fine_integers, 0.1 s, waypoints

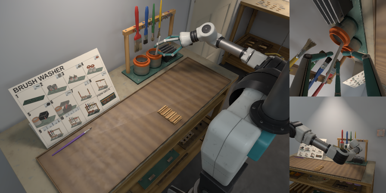R 665 -424 161, 75 46 -47, -59 79 -17, 37, tips 0 -25 200, 22 13 200, -22 13 200. Base. Camera -30 386 851, 49 -50 -72, -70 -71 2
66547,-42352,16112,-7520,19292,2129,3745,0,-2488,19997,2185,1272,19976,-2167,1288,20000,0,0,0

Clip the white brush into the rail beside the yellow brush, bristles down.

66620,-42664,16248,-8890,22515,1057,3743,0,-2494,19993,2189,1284,19971,-2170,1296,19995,1,-14,-1
